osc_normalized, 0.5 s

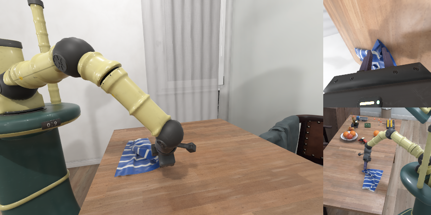R 537 273 32, -50 50 -71, 50 -50 -71, 29. Camera 847 -145 339, -57 80 -21, 82 57 -5

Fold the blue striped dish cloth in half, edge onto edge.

[0.017, -0.014, -0.023, 0.000, 0.000, 0.000, 0.82]
